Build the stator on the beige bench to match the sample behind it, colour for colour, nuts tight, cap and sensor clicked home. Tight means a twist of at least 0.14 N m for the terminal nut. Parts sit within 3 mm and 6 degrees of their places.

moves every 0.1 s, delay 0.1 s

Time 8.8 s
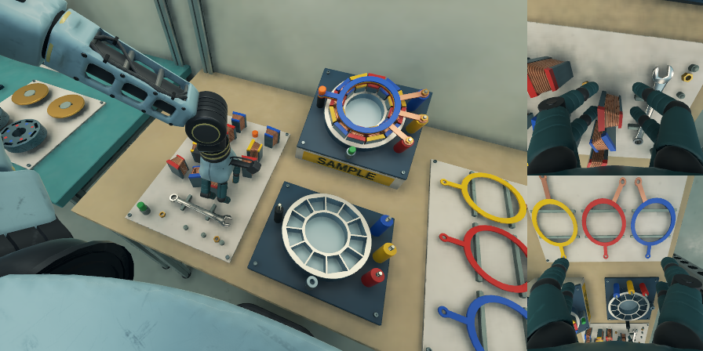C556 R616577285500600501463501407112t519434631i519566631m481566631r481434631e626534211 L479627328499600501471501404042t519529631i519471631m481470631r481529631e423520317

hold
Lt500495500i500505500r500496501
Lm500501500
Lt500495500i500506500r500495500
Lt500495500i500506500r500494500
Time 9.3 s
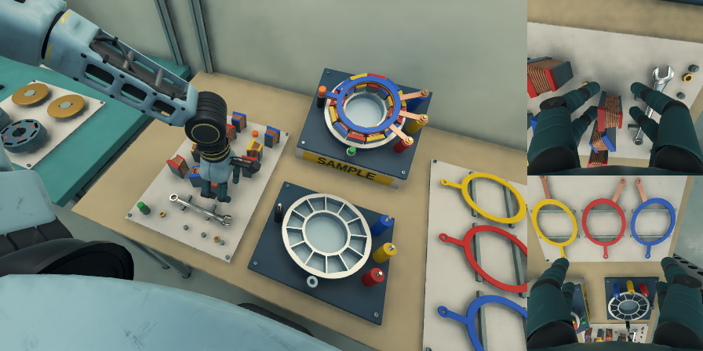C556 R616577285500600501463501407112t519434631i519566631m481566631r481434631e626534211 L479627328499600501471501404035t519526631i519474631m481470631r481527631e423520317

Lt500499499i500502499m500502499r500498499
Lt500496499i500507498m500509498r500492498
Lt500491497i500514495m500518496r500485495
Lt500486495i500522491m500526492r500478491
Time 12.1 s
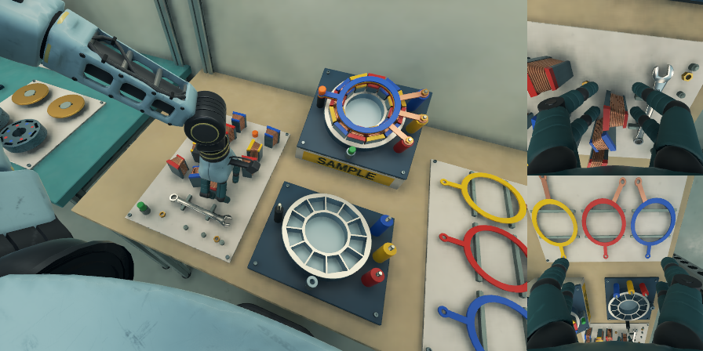C556 R616577285500600501463501407112t519434631i519566631m481566631r481434631e626534211 L479627329499600501470501405042t519529631i519471631m481471631r481529631e422520316

L494499500500504500500
hold
L497500500
hold
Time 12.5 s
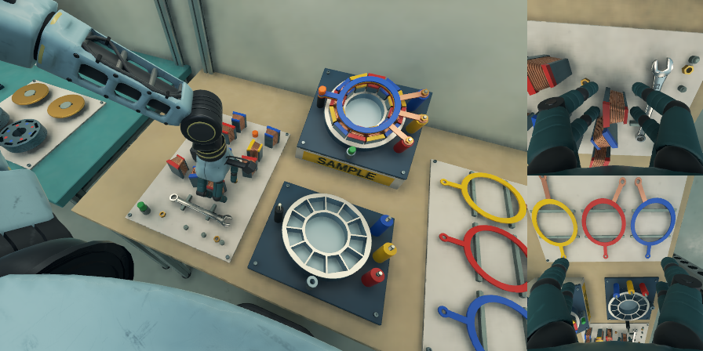C556 R616577285500600501463501407112t519434631i519566631m481566631r481434631e626534211 L477627329499600501466501406042t519529631i519471631m481471631r481529631e421520316

hold
hold
Lt500495500i500506500m500505500r500495500
hold
Lt500495500
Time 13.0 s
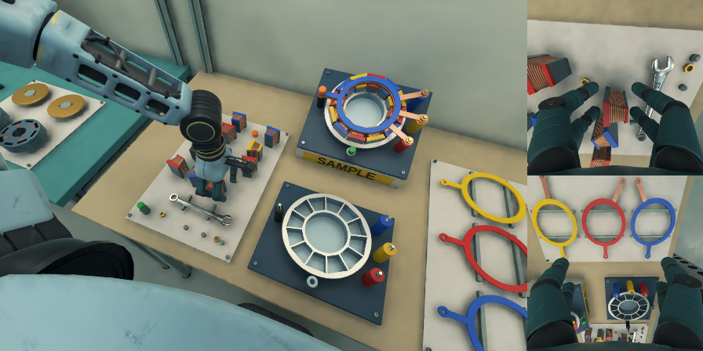C556 R616577285500600501463501407112t519434631i519566631m481566631r481434631e626534211 L477627329499600501466501406038t519527631i519473631m481473631r481527631e421520316

Lt500495500i500506500m500505500r500496500
Li500504500m500505500r500496500
Lt500499500i500501500m500501500r500498500
Lt500495498i500508497m500508498r500492498
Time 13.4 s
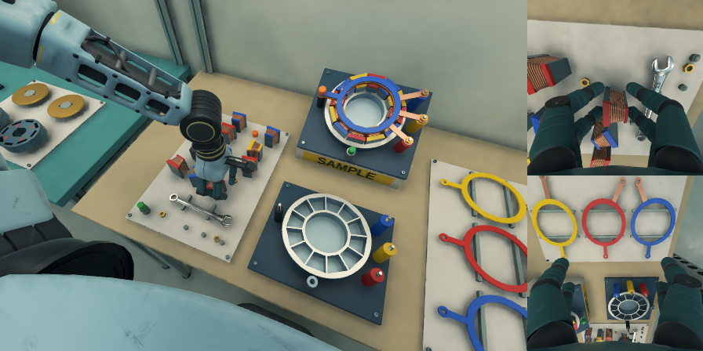C556 R616577285500600501463501407112t519434631i519566631m481566631r481434631e626534211 L477627329499600501466501406026t519521631i519479631m481477631r481524631e421520316

Lt500490496i500517493m500517494r500483494
Lt500485494i500523490m500524490r500476490
Lt500489496i500517493m500522491r500477491
Lt500508504i500488505m500501501r500497501
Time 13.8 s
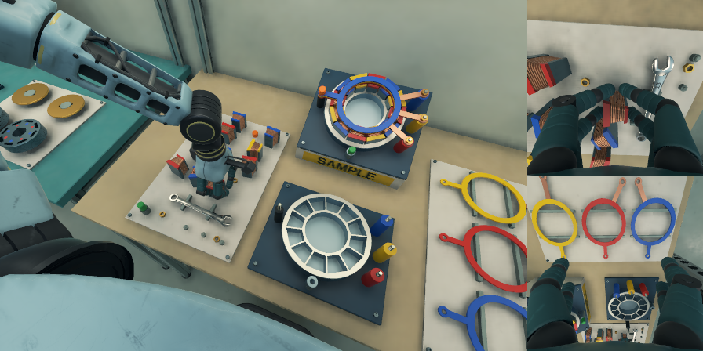C556 R616577285500600501463501407112t519434631i519566631m481566631r481434631e626534211 L477627329499600501466501406000t519510627i519496625m481479630r481522630e421520316

Lt500511505m500501501r500497501
Lm500502501r500496501
Lt500504501r500495500
Lm500504500r500494500
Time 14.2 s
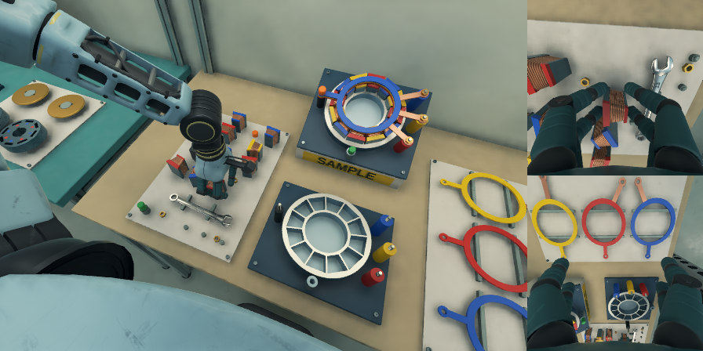C556 R616577285500600501463501407112t519434631i519566631m481566631r481434631e626534211 L477627329499600501466501406022t519520631i519482631m481477632r481523632e421520316

L499497500m500505499r500494499
L499492499r500493498
L499484500m500506499
L500475500m500506498r500492498
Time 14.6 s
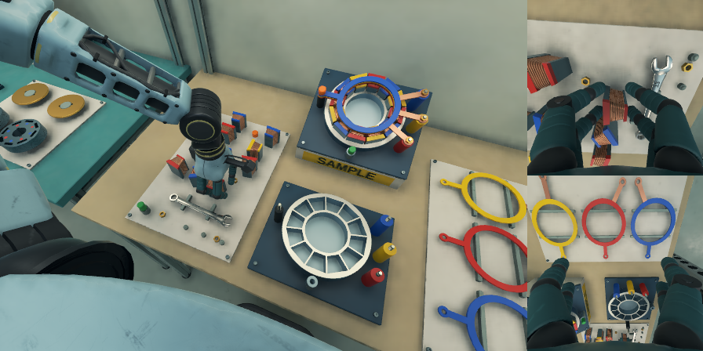C556 R616577285500600501463501407112t519434631i519566631m481566631r481434631e626534211 L477626329499600501466501406024t519520631i519481631m481477632r481523632e421520315

L500469499m500507498r500492498
L500466499m500506498r500493498
L505466497500503500500m500499500r500501500
L514465494500508500500r500504501
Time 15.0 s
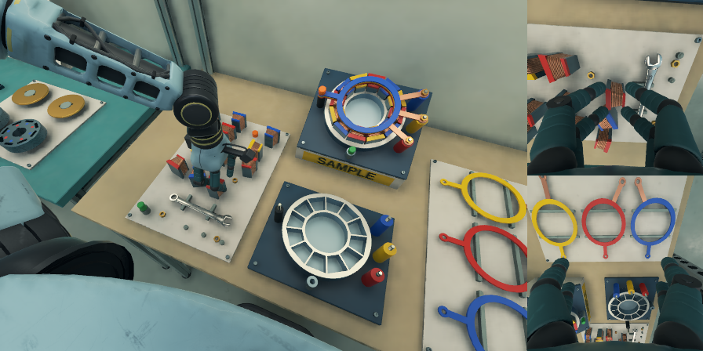C556 R616577285500600501463501407112t519434631i519566631m481566631r481434631e626534211 L478615329500600501466501406024t519520631i519481631m481483630r481516630e416517311

L524467488499514500500r500504501
L533470483499519500500m500498500
L538477480499522500500e524495511
L540486479500524500500m500499500e528499515
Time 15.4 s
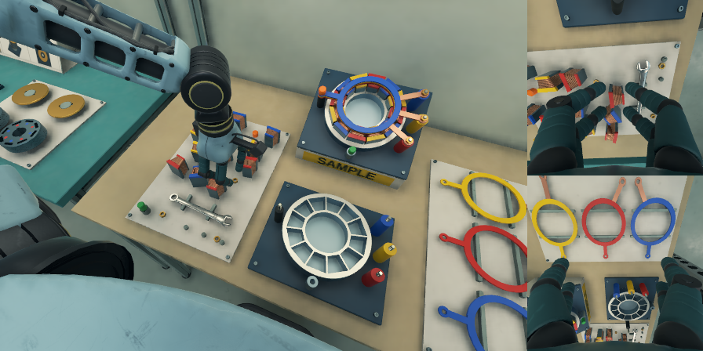C556 R616577285500600501463501407112t519434631i519566631m481566631r481434631e626534211 L486605325499600501450501413024t519520631i519481631m481480631r481519631e421512311

L540494479500525500500e530505518
L540498478500525499500e533508519
L541500478499525499500e536508518
L542500477499525499500e538508516
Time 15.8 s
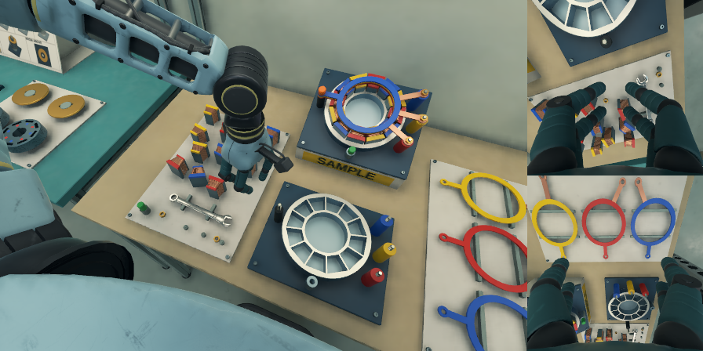C556 R616577285500600501463501407112t519434631i519566631m481566631r481434631e626534211 L499604319499600501429500429024t519520631i519481631m481480631r481519631e431514316

L541500477499525499500e535520520
L540500477500526499500e528539525
L531500481500521498500e518544523
L519500488500514498500e509534515
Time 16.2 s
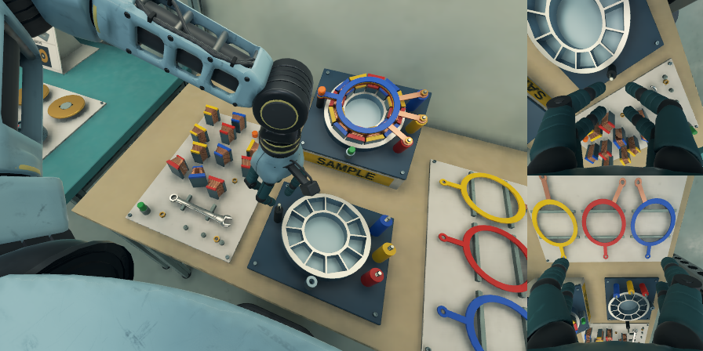C556 R616577285500600501463501407112t519434631i519566631m481566631r481434631e626534211 L511604312499600501413500451024t519520631i519481631m481480631r481519631e440522323

hold
hold
hold
hold
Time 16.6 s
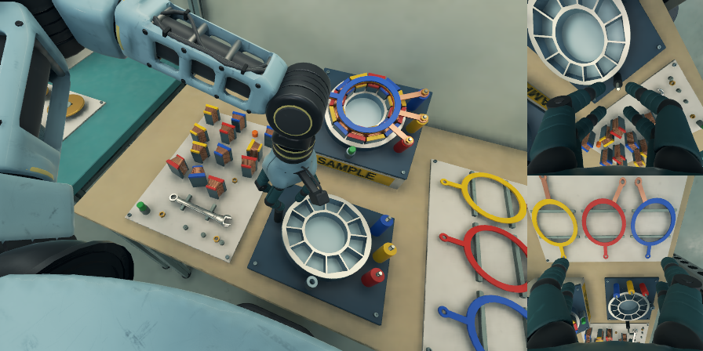C556 R616577285500600501463501407112t519434631i519566631m481566631r481434631e626534211 L514604310500600501410501456024t519520631i519481631m481480631r481519631e441526325

hold
L498500500
L495499506501499500500
L486495520504496501500
L472489541509492503500
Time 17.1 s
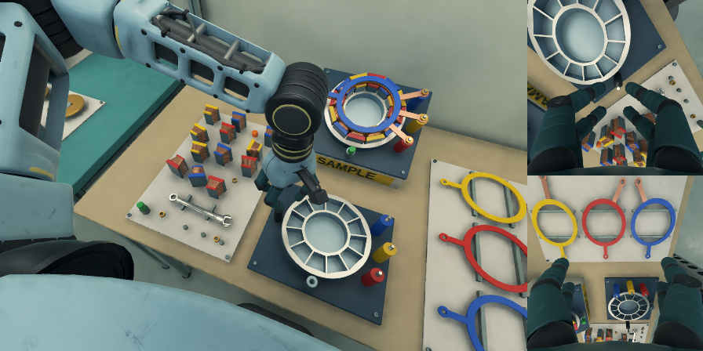C556 R616577285500600501463501407112t519434631i519566631m481566631r481434631e626534211 L513603312500600502411501455024t519520631i519481631m481480631r481519631e440526324

L453481564514488505500e461485486
L431473581517483507500e447482478
L409464590519478508500e435484468
L388459587518474508500e426493459
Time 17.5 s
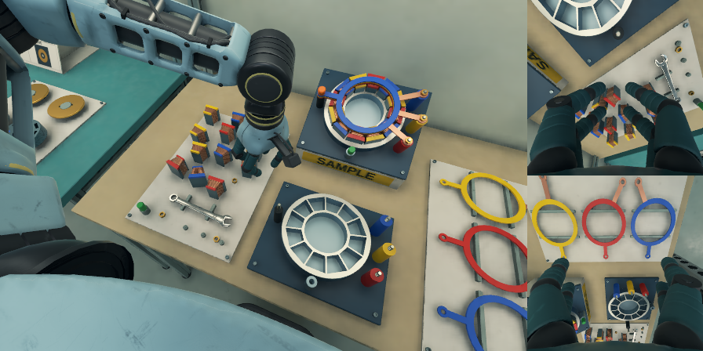C556 R616577285500600501463501407112t519434631i519566631m481566631r481434631e626534211 L499598331495599515417504445024t519520631i519481631m481480631r481519631e430523321

L372460574515471508500e422507451
L366468554509470505500e423524447
L371484531503472502500e430543447
L388503511497476498500e443559453
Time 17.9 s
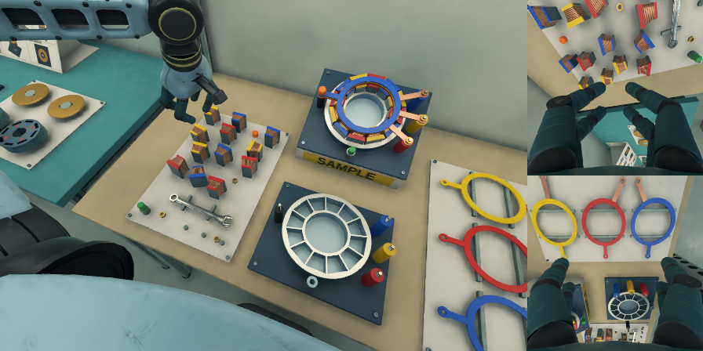C556 R616577285500600501463501407112t519434631i519566631m481566631r481434631e626534211 L456586356483595525439509421024t519520631i519480631m481480631r481519631e400527302

L414522496492483495500e459572462
Re500499501 L446536488489490493500e476578474
L476543485487497491500e492578486
L502543485487503490500e506572497
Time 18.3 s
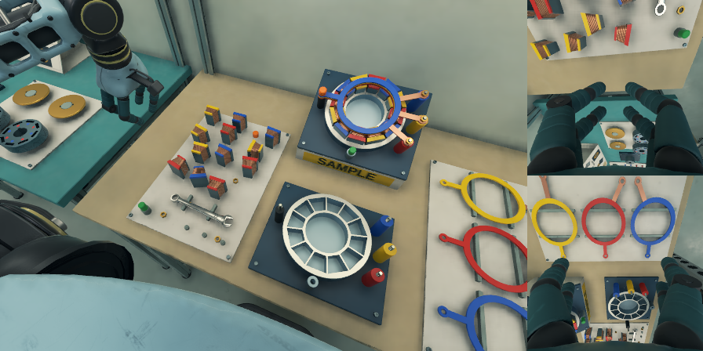C556 R616577286500600501463501407112t519434631i519566631m481566631r481434631e627534211 L433594355488598513452506412024t519520631i519480631m481480631r481519631e389552292

L519538487489507491500e514562505
L528530490491509492500e518550509
L528521492494509494500e518539510
L521512495496507496500e515526508
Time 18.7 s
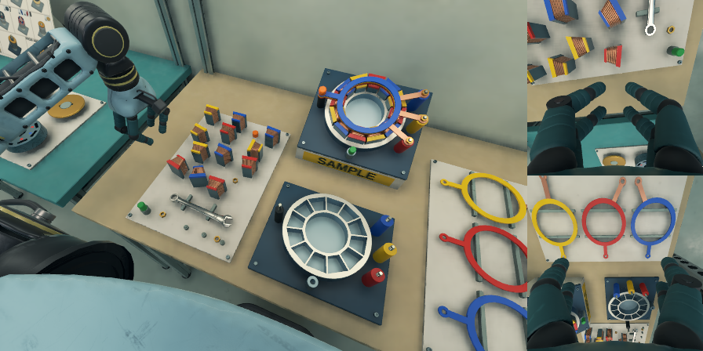C556 R616577286500600501463501407112t519434631i519566631m481566631r481434631e626534211 L439604351497600503447501415024t519520631i519480631m481480631r481519631e392566292

hold
L505502498
L502501498
hold
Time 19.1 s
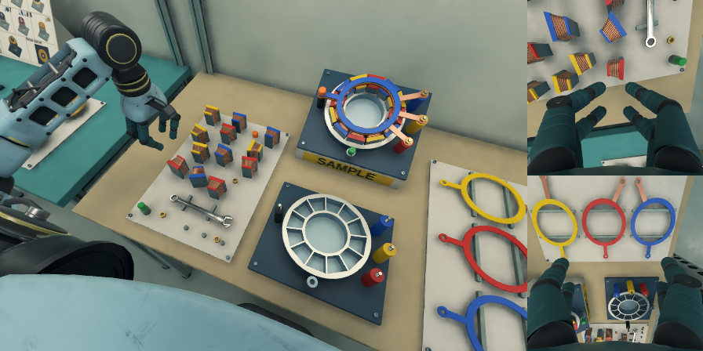C556 R616577285500600501463501407112t519434631i519566631m481566631r481434631e626534211 L443606350499600501443500418024t519520631i519480631m481480631r481519631e395573294

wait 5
L500499498
hold
hold
hold
L499505499t500502500i500497500m500498500r500503500
L499511499t500505500i500494500m500495500r500506500e496496498
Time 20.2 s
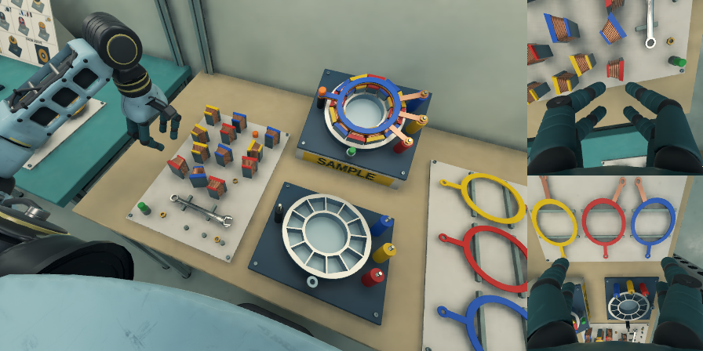C556 R616577285500600501463501407112t519434631i519566631m481566631r481434631e626534211 L443607350500600501443501418024t519520631i519480631m481480631r481519631e395573294

L499519499t500505500i500494500m500494500r500506500e494491496
L500525499t500504500i500495500r500505500e492489496
L500529498t500506500i500494500m500494500r500506500e495494496
L501531498e498501496
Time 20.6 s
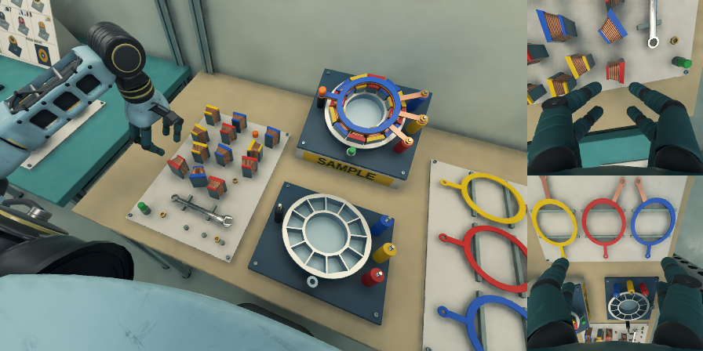C556 R616577285500600501463501407112t519434631i519566631m481566631r481434631e626534211 L443612350499600501443500418035t519525631i519474631m481475631r481526631e394570293

L500528498
L500524498
L500521498
L500519498
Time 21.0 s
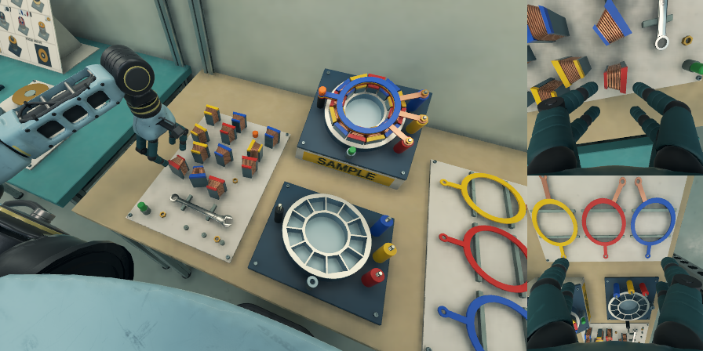C556 R616577286500600501463501407112t519434631i519566631m481566631r481434631e626534211 L443620350499600501443500418043t519530631i519471631m481471631r481529631e393571292

L500516498
L500512499
L500507499
hold
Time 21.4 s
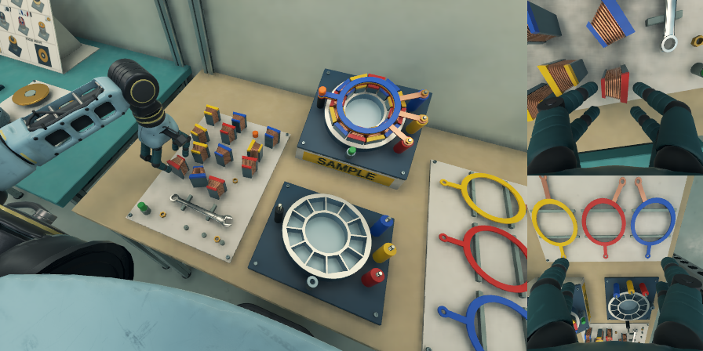C556 R616577285500600501463501407112t519434631i519566631m481566631r481434631e626534211 L443626350500600501443500418043t519530631i519470631m481471631r481529631e394573291

hold
hold
hold
Lt500494500i500505500m500505500r500494500
hold
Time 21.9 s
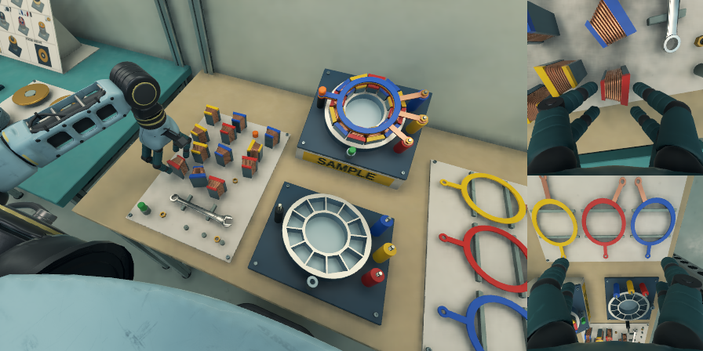C556 R616577286500600501463501407112t519434631i519566631m481566631r481434631e626534211 L444627350500600501443501418042t519529631i519471631m481471631r481529631e394573291

Li500505500
Lt500494500i500506500m500505500r500494500
Li500505500m500505500
Lt500494498i500509497m500508498r500491497
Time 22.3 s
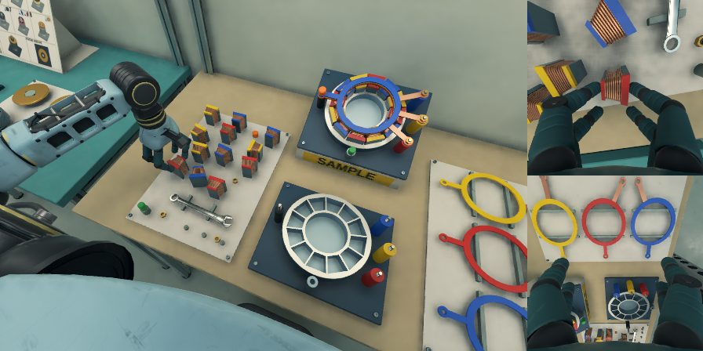C556 R616577286500600501463501407112t519434631i519566631m481566631r481434631e626534211 L444627350500600501443501418030t519523632i519476632m481477631r481522631e394573291

Lt500483493i500525489m500523490r500476489
Lt500475488i500537480m500533482r500466481
Lt500479491i500531485m500523488r500477488
Lt500483494i500527489m500508497r500492497
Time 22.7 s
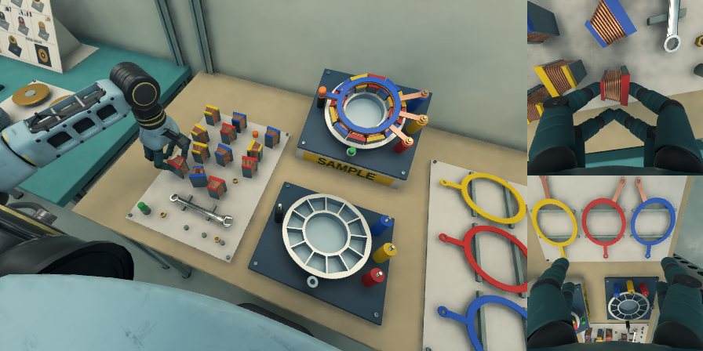C556 R616577285500600501463501407112t519434631i519566631m481566631r481434631e626534211 L444627350499600501443500418027t519520630i519478631m481494625r481504624e394573291

Lt500487495i500522491m500504499r500497499
Lt500489496i500519493m500501500r500499500
Lt500491497i500516495m500499501r500501501
Lt500491497i500515495m500497501r500503501
Lt500491498i500514496
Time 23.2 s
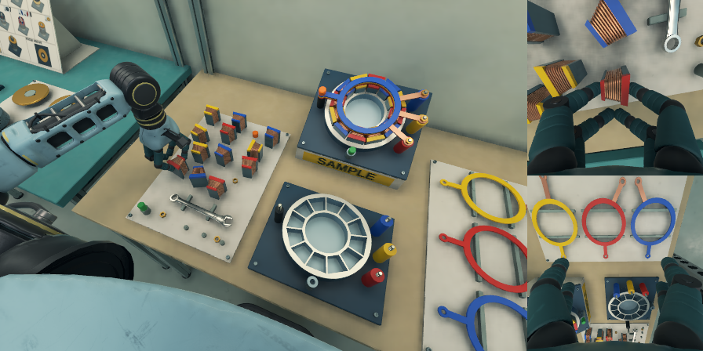C556 R616577285500600501463501407112t519434631i519566631m481566631r481434631e626534211 L444627350499600501443501418028t519522630i519478631m481491627r481507626e394573291

L500498499
L500495499t500490497i500516495m500501500r500499500
L500491499
L500487499i500516495m500501500r500499500
L499486499t500491497i500514495m500499500r500501500
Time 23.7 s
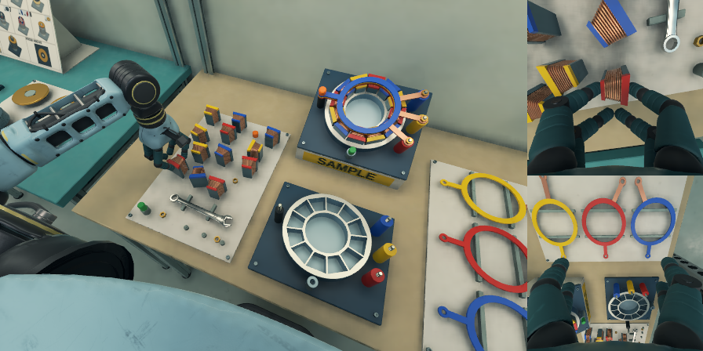C556 R616577285500600501463501407112t519434631i519566631m481566631r481434631e626534211 L444626350500600501443501418028t519521631i519478631m481491627r481507626e394573291

L499486499t500492498i500513496m500498501r500502501
L499489499t500493498i500512496m500497501r500503501
hold
L500496498
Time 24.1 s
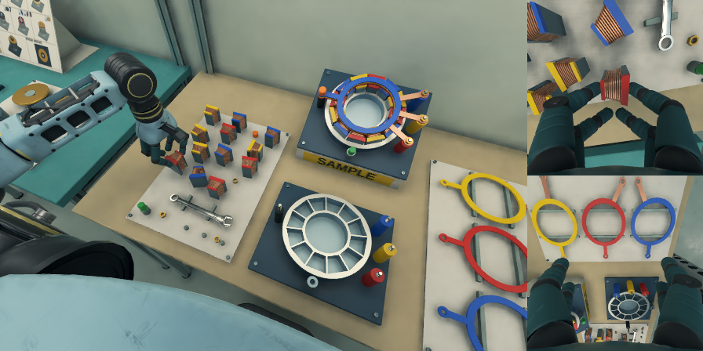C556 R616577285500600501463501407112t519434631i519566631m481566631r481434631e626534211 L443622350499600501443501418028t519522631i519477631m481489627r481509627e394572292

Li500513496
Lt500491497i500515495m500502499r500498499
Lt500490497i500516495m500503499r500497499
Lt500488497i500519494m500506498r500494498
L500495499m500504499
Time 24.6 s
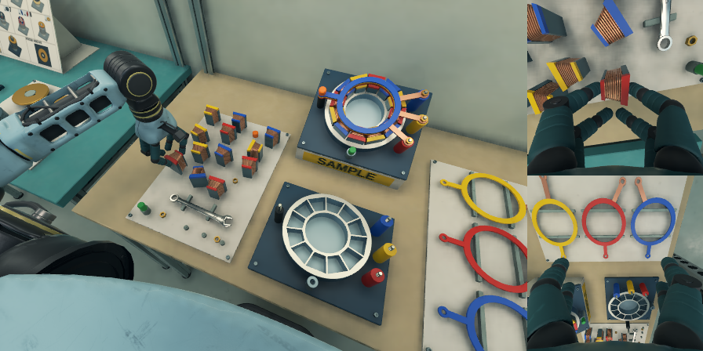C556 R616577285500600501463501407112t519434631i519566631m481566631r481434631e626534211 L444622350499600501443501418028t519521631i519477631m481490627r481508627e393572292

L501489498t500489497i500517495m500502500r500498500
L501480497t500491497i500514495m500498501r500502501
L502472497t500493498i500511497m500495502r500505502
L508467493t500495499i500509498m500493503r500507503e498484507
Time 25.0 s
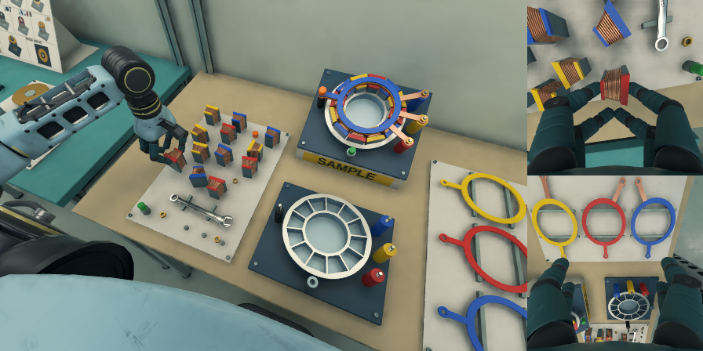C556 R616577285500600501463501407112t519434631i519566631m481566631r481434631e626534211 L444618350499600501443501418028t519521631i519477631m481491627r481507627e393571292

L518465486t500496499i500507498m500493502r500507502e500484510
L528467478500499499500t500497499i500506498m500494502r500507502e502485512
L536471471m500495501e506492514
L542479467499498499500t500495499i500508498m500498500r500501500e510497516
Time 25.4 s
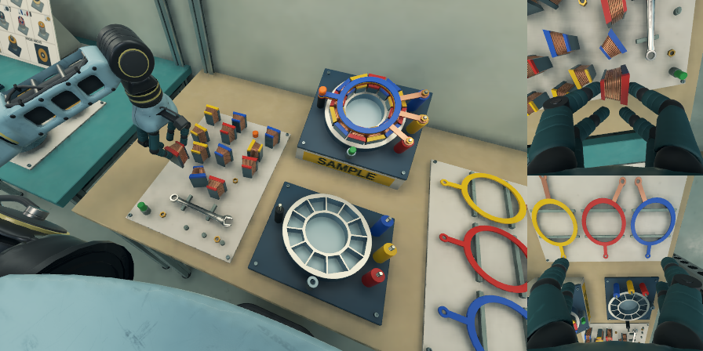C556 R616577285500600501463501407112t519434631i519566631m481566631r481434631e626534211 L450608346499600502443501418029t519522631i519477631m481484630r481514629e393566294

L545487464499497500500t500492498i500512497m500504499r500495499e515504519
L547494463499496500500t500489497i500516495m500511496r500489496e519508521
L548499462500496500500t500502501i500497501m500497501r500505502e522509524
L549500462500496500500m500494502e526508527
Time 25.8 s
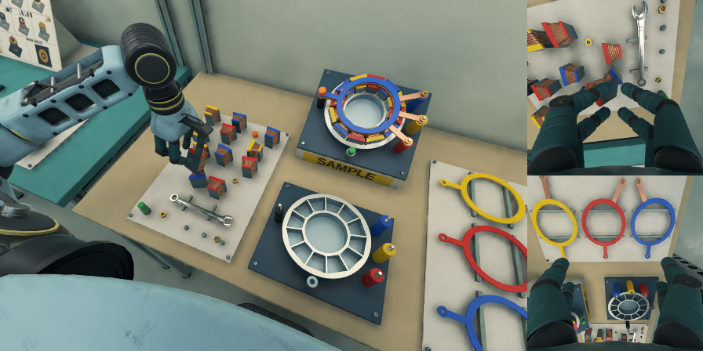C556 R616577286500600501463501407112t519434631i519566631m481566631r481434631e626534211 L465605334499600501447501415008t519513629i519489628m481488628r481510628e398568302

L550500461500496500500t500507502e530506530
L550499461500495499500e533503531
L549500460500495499500e536499532
L547500460500495500500e540495532
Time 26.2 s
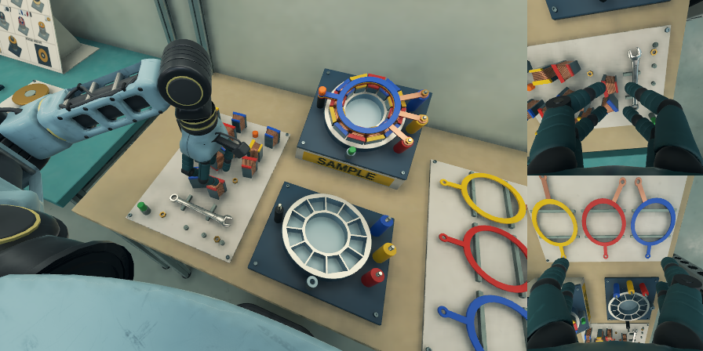C556 R616577285500600501463501407112t519434631i519566631m481566631r481434631e626534211 L481604322499600502451501413024t519520631i519480631m481481631r481519631e408569311

L547499461500496500500r500501500e544490532
L547498461500496500500e548485532
L547499462500496500500e551482530
L547500462499496500500e555481527
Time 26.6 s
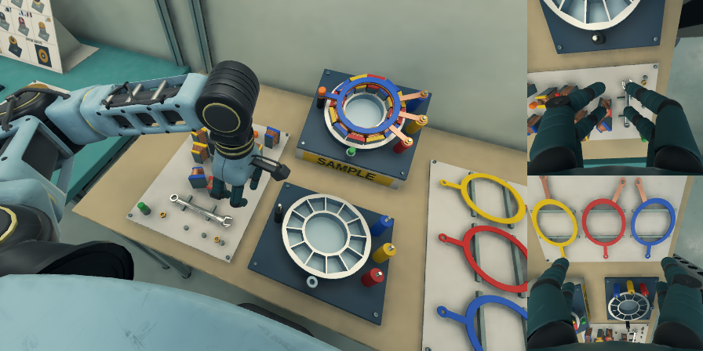C556 R616577285500600501463501407112t519434631i519566631m481566631r481434631e626534211 L495604311498600502455501411024t519520631i519480631m481480631r481520631e422565321

L547501462499495500500e559483523
L548502461500495499500e563488517
L548501460500495499500e565485513
L546503461500496499500e564489507
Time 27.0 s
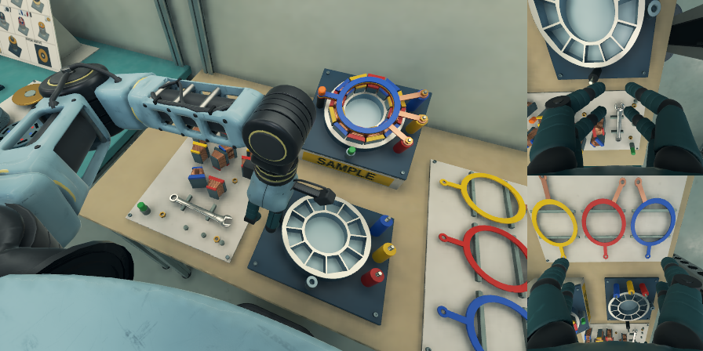C556 R616577285500600501463501407112t519434631i519566631m481566631r481434631e626534211 L508604301497600502459501409024t519520631i519480631m481480631r481520631e436561326

L542508465e557495502
L537514470
L533519474
L526521479
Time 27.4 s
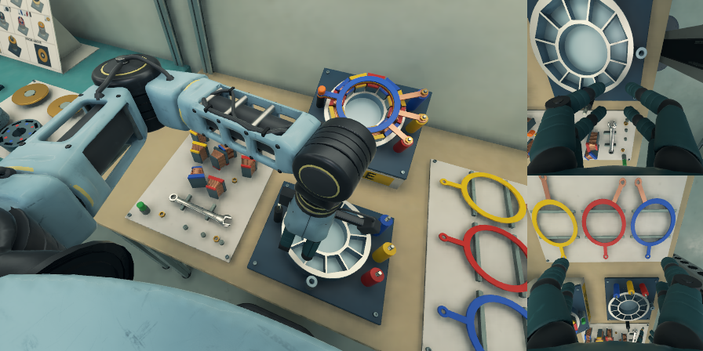C556 R615577285500600501463501407112t519434631i519566631m481566631r481434631e626534211 L522607290497600502462501408024t519520631i519480631m481480631r481520631e458559328

L516523486
L507521492500500499500
L501517496
L499512499
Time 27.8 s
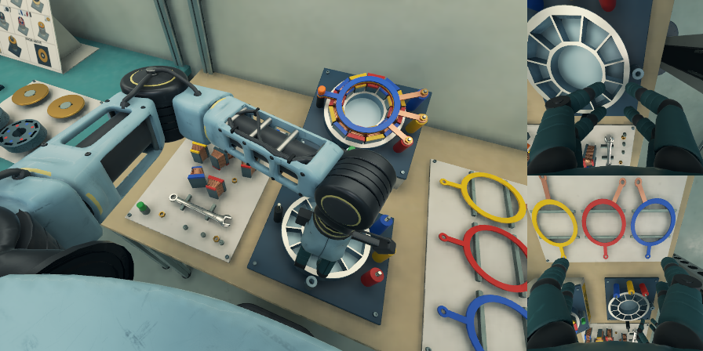C556 R615577285500600501463501407112t519434631i519566631m481566631r481434631e626534211 L526614287497600502462501408024t519520631i519480631m481480631r481520631e463562326

hold
hold
hold
hold
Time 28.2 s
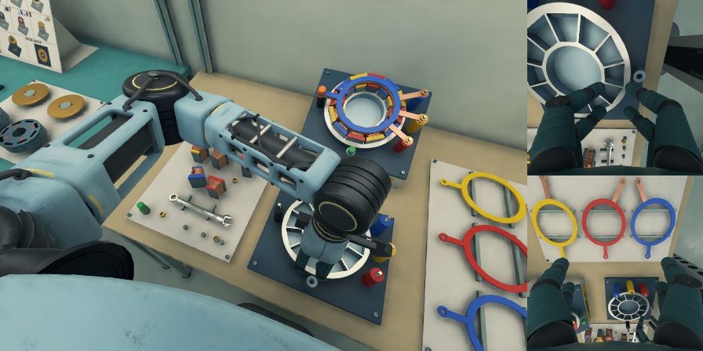C556 R615577285500600501463501407112t519434631i519566631m481566631r481434631e626534211 L527616287498600502462501408024t519520631i519480631m481480631r481520631e463564326

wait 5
L494491502t500501500i500499500m500498500r500501500
L489481505t500503500i500497500m500496500r500503500
L483469510500499500500
L477465515500498500500t500503500i500497500m500497500r500503500
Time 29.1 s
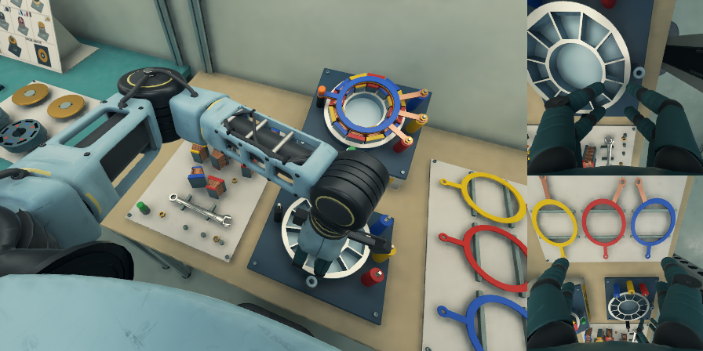C556 R615577285500600501463501407112t519434631i519566631m481566631r481434631e626534211 L524611288498600502462501407028t519522631i519478631m481478631r481522631e460562327

L467471522500496500500
L459482530500493500500t500502500i500498500m500498500r500502500
L453491534500491500500
L451496536500490500500i500498500r500502500
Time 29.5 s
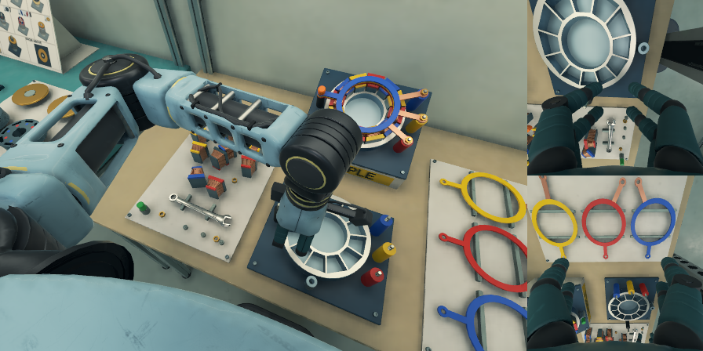C556 R615577285500600501463501407112t519434631i519566631m481566631r481434631e626534211 L514604296499600502468501405033t519525631i519476631m481476631r481524631e446558328

L451497536500490500500t500501500m500499500e434492489
L450498536500490501500t500501500i500498500m500499500r500502500
L450498536500490501500t500501500m500499500
L449498535500490501500t500502500m500498500
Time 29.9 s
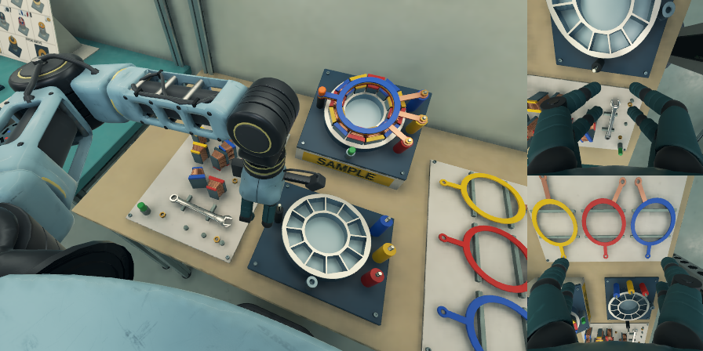C556 R616577285500600501463501407112t519434631i519566631m481566631r481434631e626534211 L499604307499600501478501402035t519526631i519474631m481475631r481526631e425557324

L449498535500490500500i500499500r500501500
L449498535500490500500t500502500i500498500m500498500r500502500
L450498535500490500500
L450497535500490500500t500501500m500498500
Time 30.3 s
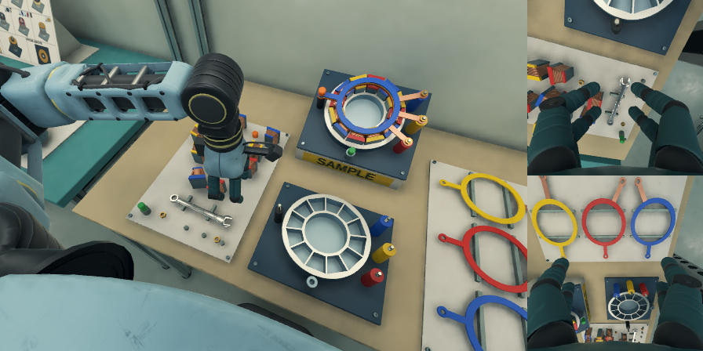C556 R616577285500600501463501407112t519434631i519566631m481566631r481434631e626534211 L484604319499600500488500401039t519528631i519473631m481473631r481527631e408554314

L451496535501490500500t500501500i500499500
L450496535501490501500t500501500i500498500r500502500
L451495535501490501500t500501500m500499500
L452495535500490501500t500501500m500499500
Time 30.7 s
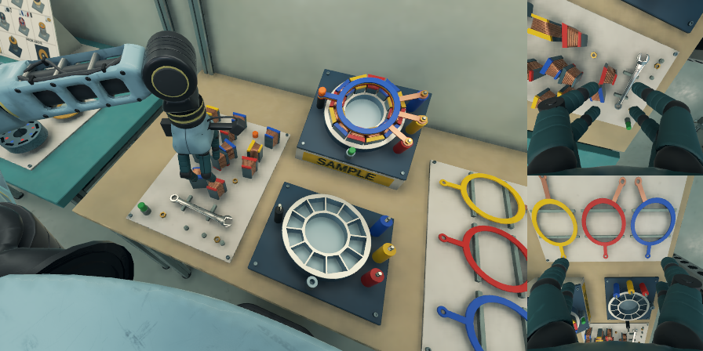C556 R616577285500600501463501407112t519434631i519566631m481566631r481434631e626534211 L471603328499600500498500400041t519528631i519471631m481472631r481528631e399552306

L459496530500491500500
L467498523500493500500
L479499514
hold
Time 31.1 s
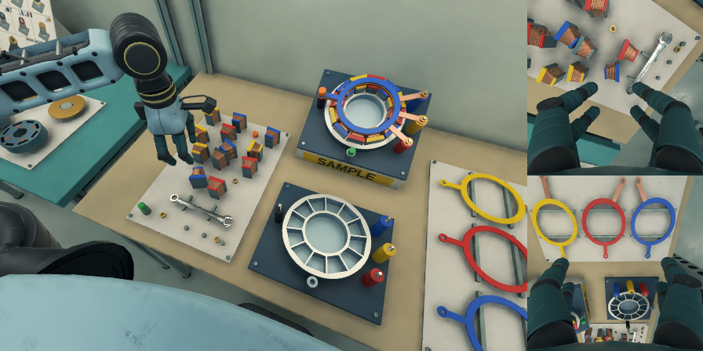C556 R616577285500600501463501407112t519434631i519566631m481566631r481434631e626534211 L458602338500600500507500400042t519529631i519471631m481471631r481529631e392550298

hold
hold
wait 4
L501499499
hold
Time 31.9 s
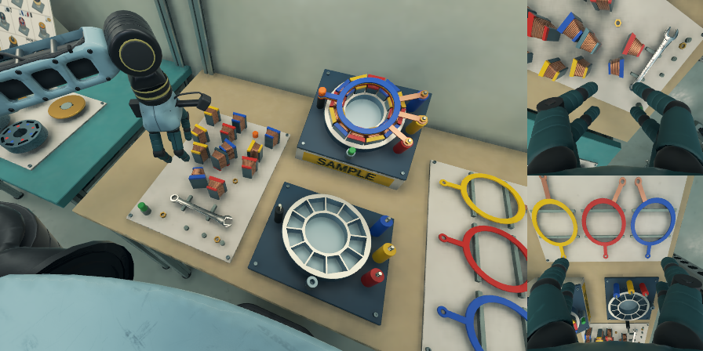C556 R616577286500600501463501407112t519434631i519566631m481566631r481434631e626534211 L457602339499600500508500400042t519529631i519471631m481471631r481529631e392550298

hold
hold
hold
L500506498
L500513498
